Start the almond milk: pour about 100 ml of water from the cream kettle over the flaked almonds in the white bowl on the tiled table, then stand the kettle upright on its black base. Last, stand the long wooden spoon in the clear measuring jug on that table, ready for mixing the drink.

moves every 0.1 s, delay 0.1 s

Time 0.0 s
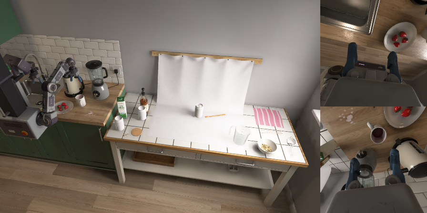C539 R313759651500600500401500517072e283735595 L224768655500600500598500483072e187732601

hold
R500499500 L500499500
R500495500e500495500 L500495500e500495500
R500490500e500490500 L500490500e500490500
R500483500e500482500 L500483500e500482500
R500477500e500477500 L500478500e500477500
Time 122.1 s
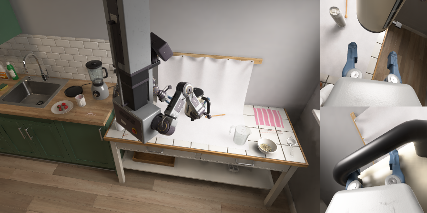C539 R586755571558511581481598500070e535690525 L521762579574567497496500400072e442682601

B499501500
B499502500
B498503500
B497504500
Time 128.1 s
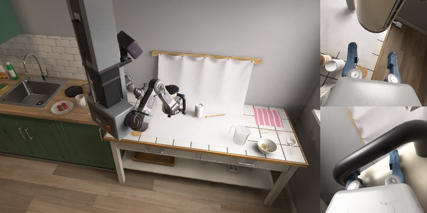C539 R539755582554511583481598499070e490690533 L475762587574567500500500400072e394682606

B492512502
B491512502
B491512502
B491512502
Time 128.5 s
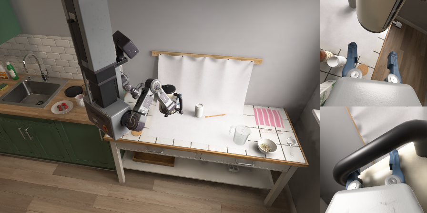C539 R533755583554511584481598499070e484690535 L468762588574567500501500400072e387682606

B491513502
B491513502
B491513502
B491513502
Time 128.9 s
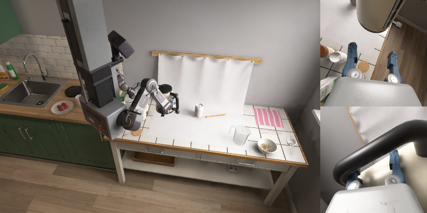C539 R526755585553511584481598499070e477690536 L461762589574567501501500400072e380682607

B490513502
B490513502
B490513503
B490514503
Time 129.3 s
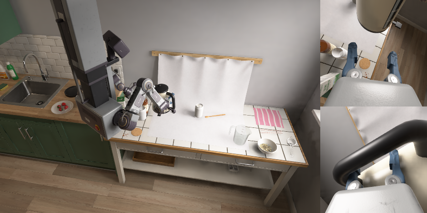C539 R520755586553511584481598499070e472690536 L455762590574567501502500400072e375682607

B490514502
B490514502
B490514502
B490514503
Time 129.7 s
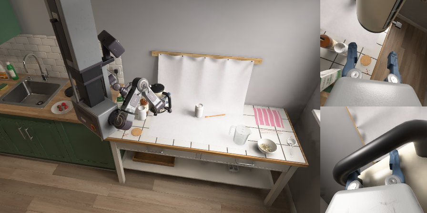C539 R513755587552511585481598499070e465690538 L448762591574567502502500400072e367682607

B489514503
B489515503
B489515502
B490515502
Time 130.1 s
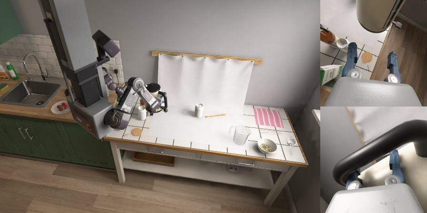C539 R505755589552511585481598499070e457690539 L440762592574567502503500400072e359682608

B490514502
B489515503
B489515503
B489515503
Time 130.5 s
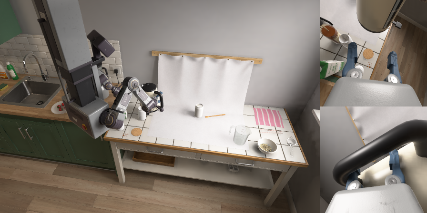C539 R496755590551511585481598499070e448690540 L431762593574567503504500400072e349682608

B489515502
B489515502
B489515502
B489515503
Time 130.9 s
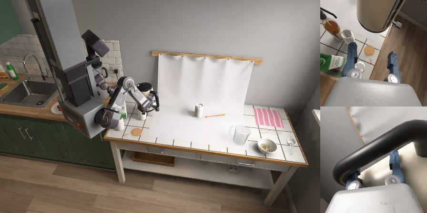C539 R488755591550511586481598498070e442690541 L424762594574567503505500400072e343682608

B489515503
B489516503
B489516502
B489516502
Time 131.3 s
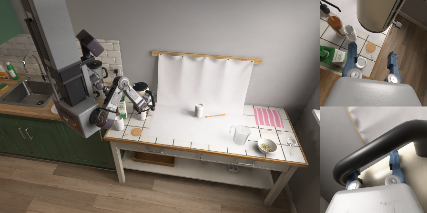C539 R480755593550511586481598498070e434690542 L415762595574567504505500400072e334682609

B489515503
B489515503
B489515503
B488515502
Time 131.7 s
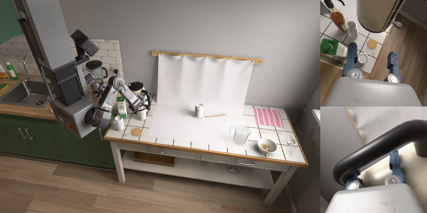C539 R471755594549511586481598498070e424690543 L406762596574567505506500400072e324682609

B488515503
B489516503
B489516503
B489515502
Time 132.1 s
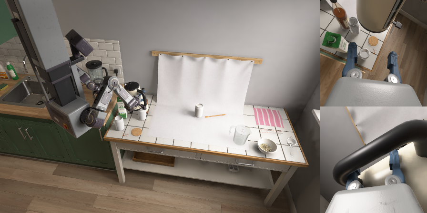C539 R463755595548511587481598498070e418690544 L398762596574567505507500400072e317682609

B489515502
B489515502
B489515503
B489515503
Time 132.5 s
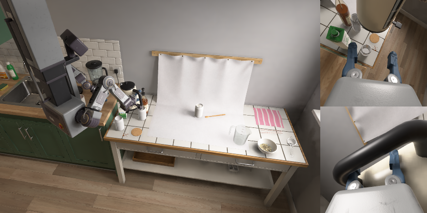C539 R455755597548511587481598498070e410690544 L390762597574567506508500400072e309682609

B489515503
B489515502
B489515502
B489515502
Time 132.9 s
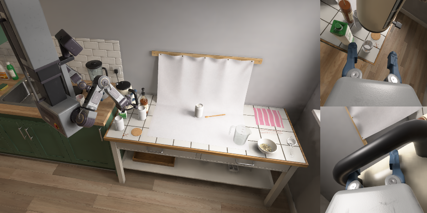C539 R446755598547511588481598498070e400690545 L381762598574567506508500400072e298682609

B489515503
B490515503
B490515503
B490514502
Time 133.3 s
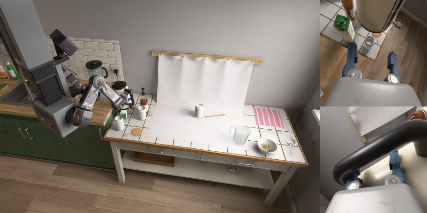C539 R438755599546511588481598498070e394690546 L374762598574567507509500400072e292682609

B489514502
B489514502
B490514503
B490514503
